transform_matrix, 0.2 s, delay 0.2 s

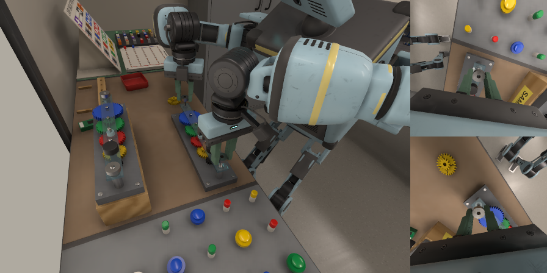R 430 -203 98, 0 0 -100, -72 69 0, 26. L 512 65 97, 0 0 -100, 98 -20 0, 26. Base. Camera 771 291 458, -50 -56 -66, -77 63 5
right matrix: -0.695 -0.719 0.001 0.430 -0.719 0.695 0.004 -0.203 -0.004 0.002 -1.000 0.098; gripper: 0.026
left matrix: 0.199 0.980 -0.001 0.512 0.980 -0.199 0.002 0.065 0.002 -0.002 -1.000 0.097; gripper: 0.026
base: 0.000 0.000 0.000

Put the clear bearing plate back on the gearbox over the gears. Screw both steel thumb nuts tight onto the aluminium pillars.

right matrix: -0.695 -0.719 0.000 0.429 -0.719 0.695 -0.004 -0.203 0.003 -0.003 -1.000 0.087; gripper: 0.014
left matrix: 0.200 0.980 -0.001 0.512 0.980 -0.200 0.003 0.065 0.002 -0.002 -1.000 0.087; gripper: 0.014
